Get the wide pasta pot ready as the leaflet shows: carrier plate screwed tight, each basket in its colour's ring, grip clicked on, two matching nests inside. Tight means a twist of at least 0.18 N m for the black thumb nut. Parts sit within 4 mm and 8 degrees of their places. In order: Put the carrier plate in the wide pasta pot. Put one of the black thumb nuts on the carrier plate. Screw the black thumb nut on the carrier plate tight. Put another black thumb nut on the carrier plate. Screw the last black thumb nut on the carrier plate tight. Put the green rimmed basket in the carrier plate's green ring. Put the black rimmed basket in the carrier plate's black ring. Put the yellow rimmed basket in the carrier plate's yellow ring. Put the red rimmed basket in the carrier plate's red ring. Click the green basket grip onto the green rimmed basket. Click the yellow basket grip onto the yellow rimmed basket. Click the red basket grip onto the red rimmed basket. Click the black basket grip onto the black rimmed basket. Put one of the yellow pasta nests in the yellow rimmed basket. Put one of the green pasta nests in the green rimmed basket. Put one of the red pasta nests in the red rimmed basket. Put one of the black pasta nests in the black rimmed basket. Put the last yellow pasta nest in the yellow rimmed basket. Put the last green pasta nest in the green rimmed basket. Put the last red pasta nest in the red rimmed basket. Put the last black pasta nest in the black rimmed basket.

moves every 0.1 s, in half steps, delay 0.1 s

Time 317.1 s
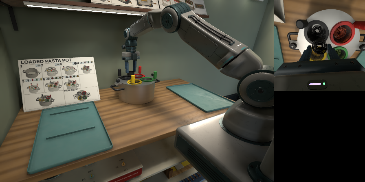C521 R488563483500600500577500564050e537493413

R486520513
R497510504
R499504498
R499500498
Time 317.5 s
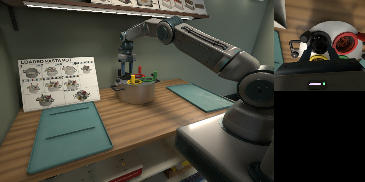C521 R485567486500600500576500565050e536497414

hold
hold
R501502502
R498508501
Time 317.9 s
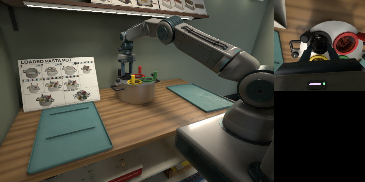C521 R485567485500600500576500565050e536497414

R500514500
R500518500
R500518500
R500516500
